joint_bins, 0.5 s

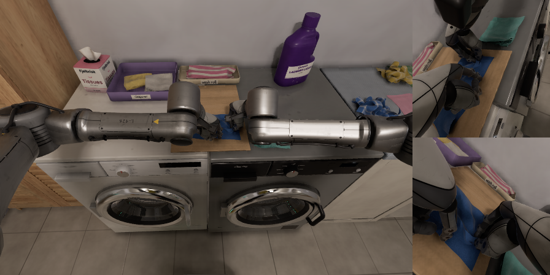R joints 60 49 -76 116 30 -69 78, 643 -106 22, 3 1 -100, 98 19 3, 0, tips 18 47 132, 25 62 135, 6 60 135, -11 57 131. L joints 63 38 -73 119 48 -76 60, 556 1 30, -16 11 -98, -81 55 19, 0, tips 27 -85 102, 31 -119 131, 5 -44 70, -11 -41 63. Torso joints 706. Base. Head 0 49. Camera 133 0 552, 66 0 -75, 0 -100 0

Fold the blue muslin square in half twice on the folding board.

127 129 128 132 126 126 130 37 126 108 134 129 140 131 128 136 130 128 135 128 128 128 128 128 128 128 128 0 128 128 128 128 128 128 128 128 128 128 128 128 128 128 128 128 128 128
